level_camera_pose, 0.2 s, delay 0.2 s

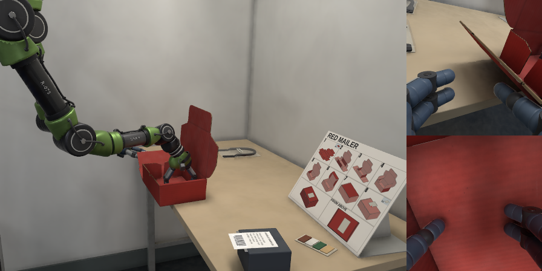R -82 534 1292, 0 100 0, -96 0 -27, 66, tips 0 -42 146, 12 41 147, -12 41 147. L -265 495 1577, 95 29 -15, -11 -17 -98, 43, tips 0 31 145, 12 -30 146, -12 -29 146. Base. Camera 553, 0 24 97, 100 -2 0
R479633573500600500404500473066t500500500i500500500m500500500 L434624644595529485489483402043t500500500i500500500m500500500 B500500500

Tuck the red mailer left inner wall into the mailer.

R479637573500600499404500473068t500496500i500500501m500497501 L440613638589541481491475404043
